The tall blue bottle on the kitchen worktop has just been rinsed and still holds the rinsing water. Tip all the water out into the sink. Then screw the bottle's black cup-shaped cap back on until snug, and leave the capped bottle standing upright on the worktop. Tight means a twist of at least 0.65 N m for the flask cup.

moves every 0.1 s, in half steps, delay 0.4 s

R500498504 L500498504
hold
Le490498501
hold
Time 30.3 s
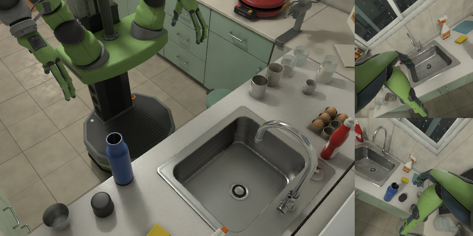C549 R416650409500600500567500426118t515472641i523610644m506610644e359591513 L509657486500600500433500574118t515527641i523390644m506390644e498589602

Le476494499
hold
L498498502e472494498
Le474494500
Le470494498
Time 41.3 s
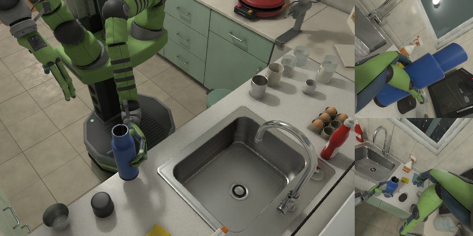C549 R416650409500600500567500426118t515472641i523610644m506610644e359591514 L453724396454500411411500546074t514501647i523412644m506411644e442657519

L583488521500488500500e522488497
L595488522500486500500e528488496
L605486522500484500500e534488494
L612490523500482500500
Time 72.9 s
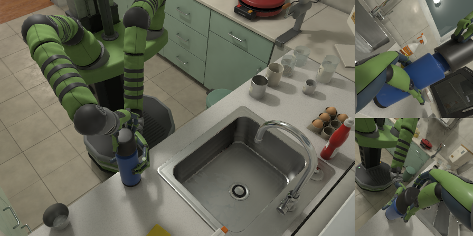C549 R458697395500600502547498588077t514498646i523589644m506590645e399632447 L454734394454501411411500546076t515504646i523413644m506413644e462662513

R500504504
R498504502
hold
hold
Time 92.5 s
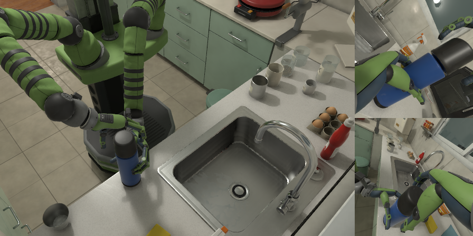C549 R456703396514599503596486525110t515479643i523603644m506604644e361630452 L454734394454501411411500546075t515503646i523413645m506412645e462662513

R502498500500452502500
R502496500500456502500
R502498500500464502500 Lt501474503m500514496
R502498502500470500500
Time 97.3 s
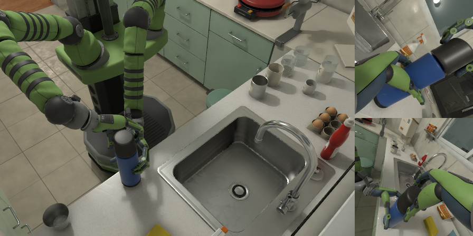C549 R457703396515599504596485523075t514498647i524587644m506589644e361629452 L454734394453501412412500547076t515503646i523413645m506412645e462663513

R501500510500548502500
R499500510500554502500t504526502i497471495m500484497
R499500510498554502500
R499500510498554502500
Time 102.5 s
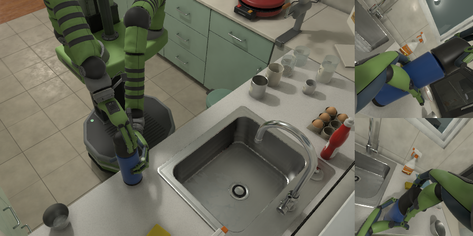C549 R459703399508599487549485414078t514496647i525587644m507590645e400594492 L454734394452501412412500548074t514504645i523415645m506415645e463662513

Rt501479495i498518499
Rt500489497i499509500 Lt504474504
Rt500498499i500501500m500501500
Rt500502501i500498500
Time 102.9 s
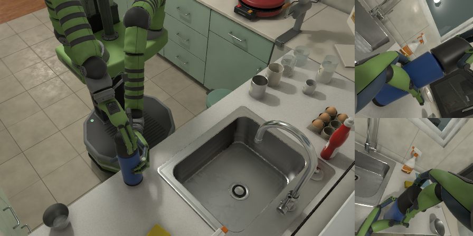C549 R459703399507599488549486414099t515485645i524598644m506600644e402595493 L454734394453501412412500547074t514504646i523415645m506414645e463663513

R500494504
R500488504
R500478502
R500462502e470496502
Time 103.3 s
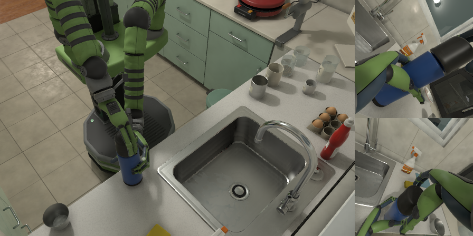C549 R459703399507599488548486414116t515475642i523607644m506606644e402594493 L454734394453500412412500547072t515502647i523415645m506414644e463663513

R500444500e456494503
R498424502502498500500e440492504
R494408500502496502500e430492504
R488400503504494502500
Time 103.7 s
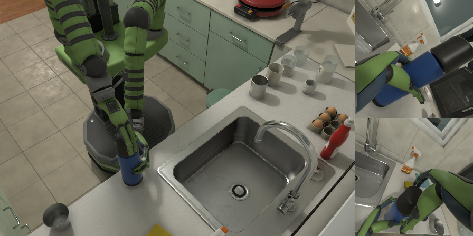C549 R459701399507599488548486414115t515476642i523606644m506606644e400594493 L454734394453500412412500547072t515502647i523415645m506414644e463663513

R482398503504492504500
R472400506504490504500
R462404508506488504500
R450412509506486506500
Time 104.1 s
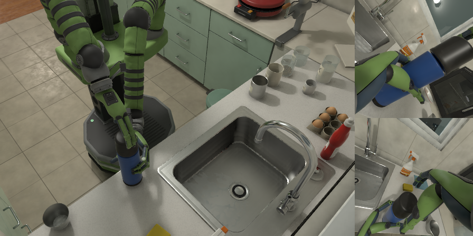C549 R458689398507599489550487414115t515476642i523606644m506606644e390593494 L454734394453500412412500547072t515501647i523415645m506414644e463663513

R437422512508484506500
R422432511508482508500
R413444513508482506500
R411456513508482506500
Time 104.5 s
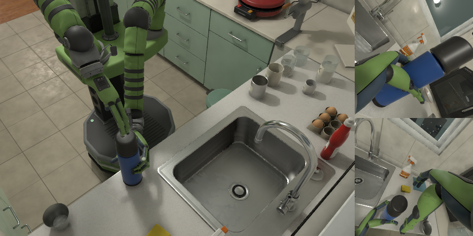C549 R453674399505600492555491417115t515476642i523606644m506606644e378592496 L454734394453500412412500547072t515501647i523415645m506414644e463663513

R419470513508486506500
R436480510506488504500
R456488507504492504500
R476492505
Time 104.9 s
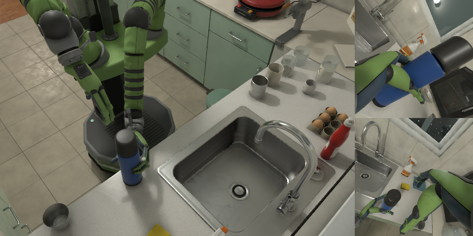C549 R440665401502600497563496422115t515476642i523606644m506606644e368593499 L454734394453500412412500547072t515501647i523415645m506414644e463663513

hold
hold
hold
hold
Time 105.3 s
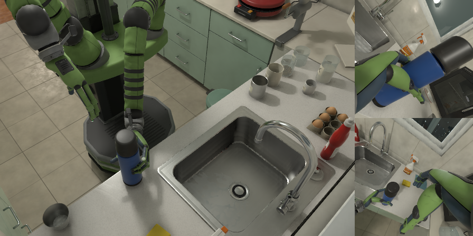C549 R431662402501600500567499426115t515476642i523606644m506606644e363593500 L454734394453500412412500547072t515501647i523415645m506414644e463663513

L500498504t502478502i498523496m500510498
Lt501490501i499510499m500505499
Lt500500501i500500501m500499500
Lt500500501i500499500
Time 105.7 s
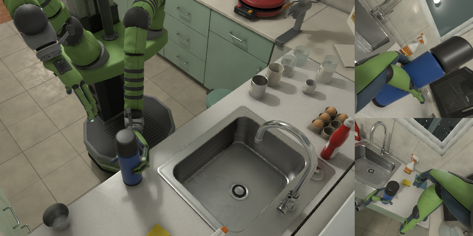C549 R431662402500600500567500426115t515476642i523606644m506606644e363593500 L454734394453500412412500547072t515501647i523415645m506414644e463663513

Lt500499499m500499500
Lt501500499i500499500m500498500
Lt500502500i500497500m500496500
Lt500513499i500486499m500485499
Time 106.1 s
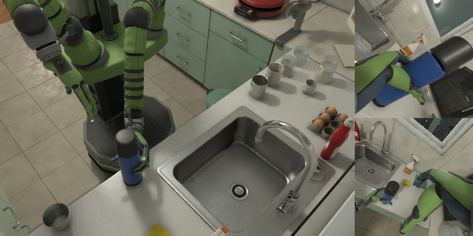C549 R431662402500600500567500426115t515476642i523606644m506606644e363593500 L454734394453500412412500547076t515503647i523413645m506413645e463663513

Lt501520496i500478498m500481499
Lt500519494i500481498m500483499
Lt500511496i500492499
Lm500497500
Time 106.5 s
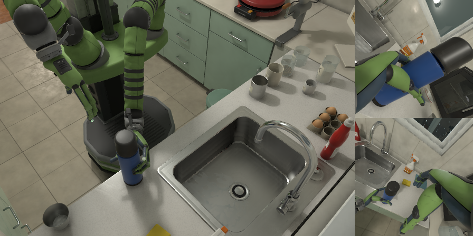C549 R431662402500600500567500426115t515476642i523606644m506606644e363593500 L454734394453500412412500547087t515508646i523406645m506406645e463663513

Li500501501
hold
Lt500501500
hold
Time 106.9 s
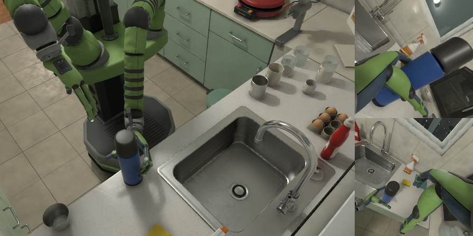C549 R431662402500600500567500426115t515476642i523606644m506606644e363593500 L454734394453500412412500547118t515526641i523389643m506389644e463663513

hold
hold
hold
L502496504
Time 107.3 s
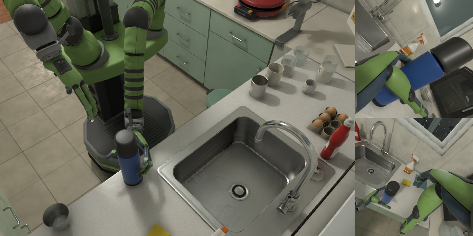C549 R431662402500600500567500426115t515476642i523606644m506606644e363593500 L454734394453500412412500547118t515528641i523389644m506389644e463663513

L504496508
L511496517
L518494527
L528492540
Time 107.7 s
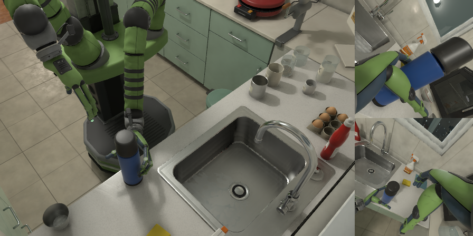C549 R431662402500600500567500426115t515476642i523606644m506606644e363593500 L454734394453500412412500547118t515528641i523389644m506389644e463663513

L535490552e514468507
L542484564e517458511
L544480573e517450515
L545474579e521446517
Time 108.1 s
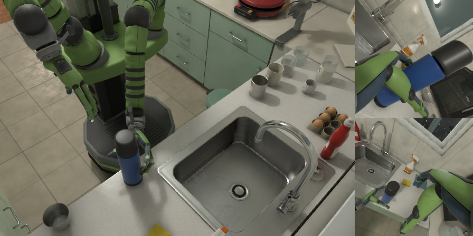C549 R431662402500600500567500426115t515476642i523606644m506606644e363593500 L456734398453501412412500547118t515528641i523389644m506389644e464660513

L545470583e521444519
L541466588
L540460592
L533460588
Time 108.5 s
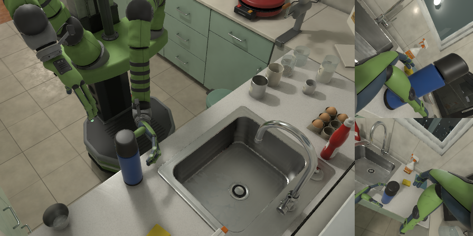C549 R431662402500600500567500426115t515476642i523606644m506606644e363594500 L463731408453501411411500547118t515528641i523389644m506389644e467653515

L529462578
L520470561
L515476543e505474516
L508484526
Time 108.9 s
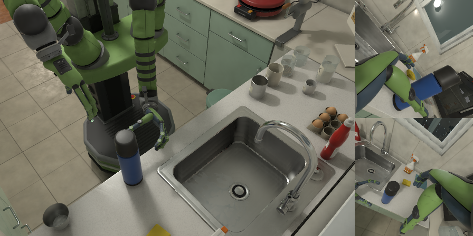C549 R431662402500600500567500426115t515476642i523606644m506606644e363593500 L470726421454501411411500546118t515528641i523389644m506389644e471643519

hold
hold
hold
hold
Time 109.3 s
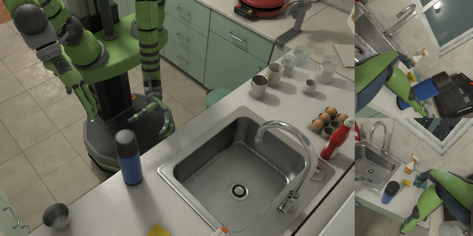C549 R431662402500600500567500426115t515476642i523606644m506606644e363594500 L473722429453501412412500547118t515528641i523389644m506389644e472637522

hold
R498498504
hold
hold
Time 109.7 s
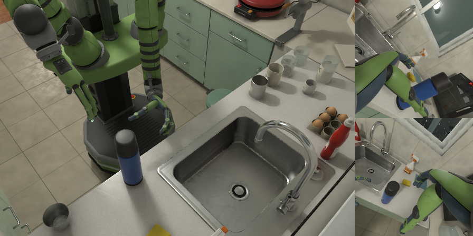C549 R431662402500600500567500426115t515476642i523606644m506606644e363594500 L473722430453500412412500547118t515528641i523389644m506389644e472637522

hold
hold
hold
hold
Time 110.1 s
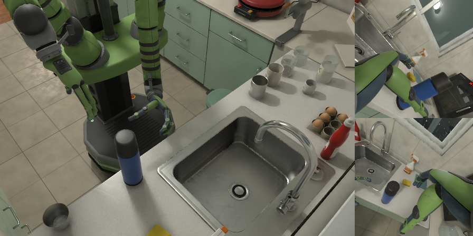C549 R431662402500600500567500426115t515476642i523606644m506606644e363594500 L473722430453500412412500547118t515528641i523389644m506389644e472637522

hold
hold
hold
hold
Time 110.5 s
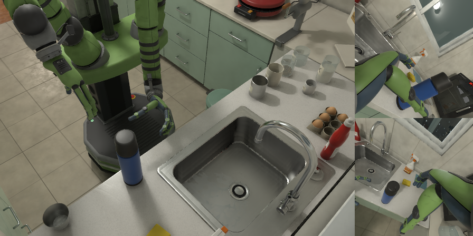C549 R431662402500600500567500426115t515476642i523606644m506606644e363594500 L473722430453500412412500547118t515528641i523389644m506389644e472637522

hold
hold
hold
hold
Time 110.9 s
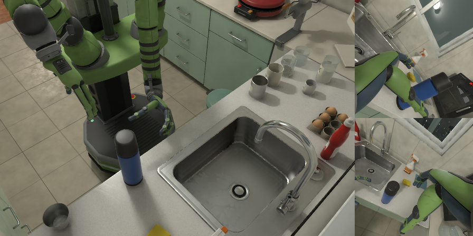C549 R431662402500600500567500426115t515476642i523606644m506606644e363594500 L473722430453500412412500547118t515528641i523389644m506389644e472637522

done
